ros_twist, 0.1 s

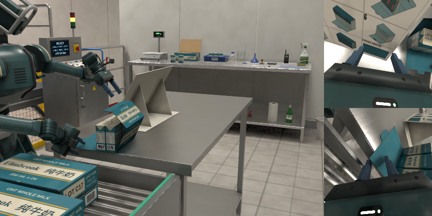R 433 -199 2, 20 79 -58, 40 47 78, 38. L 488 169 158, 63 -11 -77, -17 -99 0, 78. Base. Camera 945 -1456 471, -13 96 -23, 99 14 0

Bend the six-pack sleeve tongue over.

right_twist: {linear: {x: 0.000, y: 0.000, z: 0.020}, angular: {x: 0.09, y: 0.02, z: 0.00}}
right_gripper: {position: 0.038}
left_twist: {linear: {x: 0.000, y: 0.000, z: 0.000}, angular: {x: 0.00, y: 0.00, z: 0.00}}
left_gripper: {position: 0.078}
cmd_vel: {linear: {x: 0.000, y: 0.000}, angular: {z: 0.00}}
